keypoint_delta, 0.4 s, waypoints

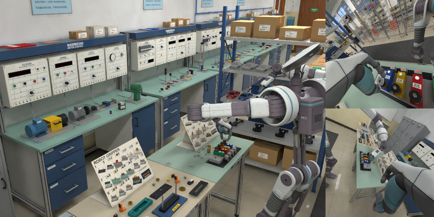R 882 785 2518, 0 100 0, -93 0 -36, 22, tips 24 29 133, 25 88 135, 9 54 92. L 503 1058 2240, 0 100 0, -98 0 -17, 3, tips 4 -40 152, 41 -73 155, 9 -55 88. Base. Camera 1169, 0 34 94, 100 0 0

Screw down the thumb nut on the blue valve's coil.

R499499500506501501497501498t500499501i500500500m500499500 L499500500494500498509500501t518503500i484497499m500500500 B500500500
